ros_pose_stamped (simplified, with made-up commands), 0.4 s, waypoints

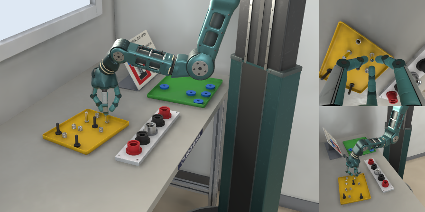R 354 -306 881, 0 0 -100, -44 90 0, 22, tips 0 -19 152, 17 10 152, -16 9 152. Base. Camera 1043 892 1576, -55 -71 -45, -79 61 1
pose: {position: {x: 0.3540, y: -0.3065, z: 0.8807}, orientation: {x: -0.224, y: 0.975, z: 0.000, w: 0.000}}
gripper: {position: 0.0216}
thumb: {thumb_x: 0.0000, thumb_y: -0.0194, thumb_z: 0.1521}
index: {index_x: 0.0165, index_y: 0.0095, index_z: 0.1524}
middle: {middle_x: -0.0163, middle_y: 0.0094, middle_z: 0.1524}
base: {forward: 0.0000, left: 0.0000, turn_left: 0.000}

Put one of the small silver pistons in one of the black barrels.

pose: {position: {x: 0.3535, y: -0.3065, z: 0.8660}, orientation: {x: -0.224, y: 0.975, z: -0.001, w: 0.001}}
gripper: {position: 0.0221}
thumb: {thumb_x: 0.0000, thumb_y: -0.0190, thumb_z: 0.1522}
index: {index_x: 0.0170, index_y: 0.0095, index_z: 0.1525}
middle: {middle_x: -0.0165, middle_y: 0.0098, middle_z: 0.1526}
base: {forward: 0.0001, left: 0.0000, turn_left: 0.000}
